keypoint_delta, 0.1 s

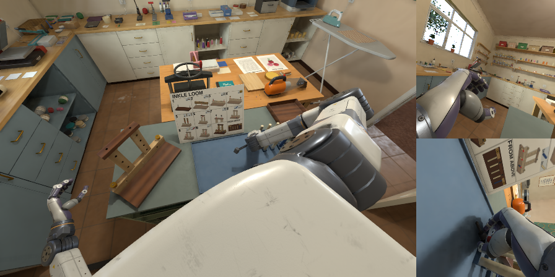R 298 727 462, 57 82 3, -16 7 99, 15, tips 15 25 124, 15 68 125, 6 44 74, -10 40 66, -21 39 60. L -553 604 174, 12 31 94, 79 55 -28, 46, tips 15 -16 124, 20 -77 125, 4 -77 125, -13 -78 121, -28 -80 109. Base. Camera 1610, 0 83 56, 100 0 0

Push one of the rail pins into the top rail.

R500500500499501505500500496t500503500i500498500m500500500r500500500l500500500 L500500500504502499496498501t500500500m500500500r500500500l500500501 B500500500
